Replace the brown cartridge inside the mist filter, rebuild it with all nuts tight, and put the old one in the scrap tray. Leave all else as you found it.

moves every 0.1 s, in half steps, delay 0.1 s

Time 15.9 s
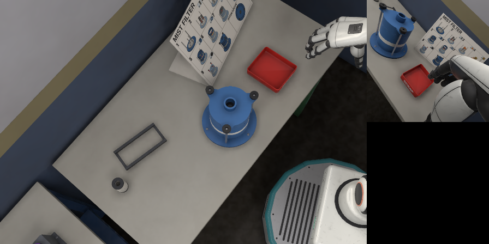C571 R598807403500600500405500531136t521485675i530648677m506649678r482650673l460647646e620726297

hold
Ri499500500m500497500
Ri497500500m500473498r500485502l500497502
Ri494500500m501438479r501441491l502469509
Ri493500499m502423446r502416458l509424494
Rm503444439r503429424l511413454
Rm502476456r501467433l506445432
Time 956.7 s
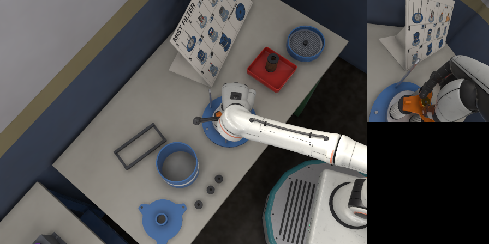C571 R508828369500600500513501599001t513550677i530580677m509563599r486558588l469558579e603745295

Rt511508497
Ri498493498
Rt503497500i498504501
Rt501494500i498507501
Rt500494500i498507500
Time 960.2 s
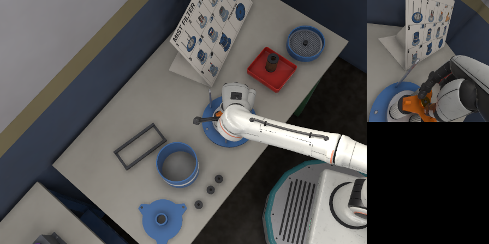C571 R509828369500600499513501599000t508554676i535576677m509563599r486558588l469558579e603745295

Rt511504498i495497497
Rt511505498i493497498
Rt513506498i493496498
Rt511507497i494495498
Rt510509497i495494498
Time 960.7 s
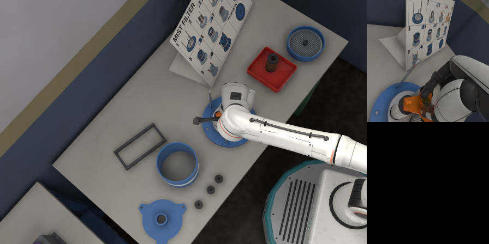C571 R508828369499600500513500599003t517549677i527581677m509563599r486558588l469558579e603745295

hold
Rt502497500i497504501
Rt501494500i499507500
Rt498494500
Rt493497500i506504500
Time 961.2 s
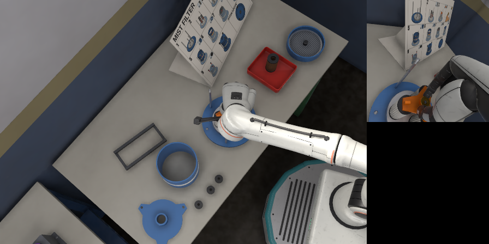C571 R509828369500600500513500599012t523543677i522588677m510564599r486558588l469558579e604745295

Rt486503500i512498500
Rt483507500i516493500
Rt486510500i512491500
Rt494510499i504491499
Rt503511499i497490498
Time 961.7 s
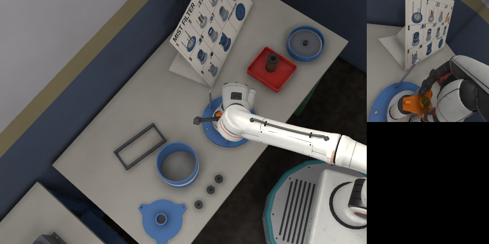C571 R508828369500600499513501599003t504548677i540582677m509563599r486558588l469558579e603745295

Rt508512498i494489497
R502502501t510507500i495492498
Rt509505500i496495499
Rt509504499i496497498
Rt509504498i495497497
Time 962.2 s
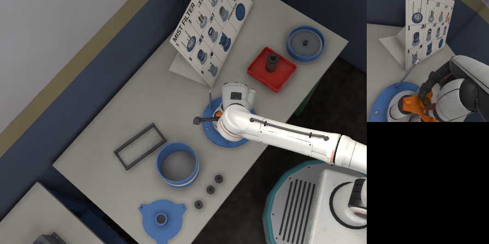C571 R508828369500600499513501599000t508553677i535577677m509563599r486558588l469558579e603745295

Rt510505497i494497497
Rt513506498i494497498
Rt511507497i494496498
Rt510508497i494494498
Rt508509497
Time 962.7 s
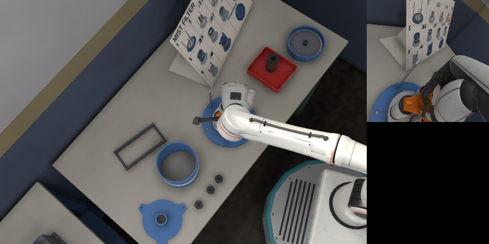C571 R508828369500600499513501599003t518548676i526582676m509563599r486558588l469558579e603745295

Rt503497500i497504501
Rt502495501i499507501
Rt500494500i499507500
Rt496496500i503504500
Rt488501500i509500500
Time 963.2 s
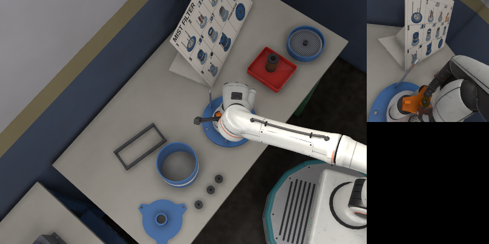C571 R509828369500600500514500599013t523542677i522589677m510563599r486558588l469558579e604745295

Rt483506500i515495500
Rt484509500i515492500
Rt491510499i508491499
Rt500511499i500490499
Rt507512499i494489498
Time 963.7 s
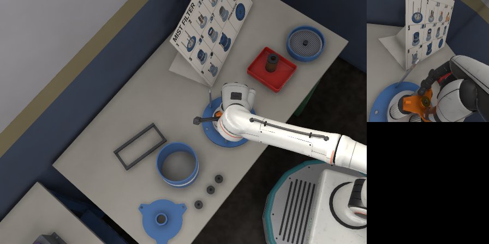C571 R508828369500600499513501599001t504550677i540581677m509563599r486558588l469558579e603745295

Rt509511499i494490497
Rt509505500i495494498
Rt509503499i497497498
Rt510504499i496497498
Rt511505498i495497498
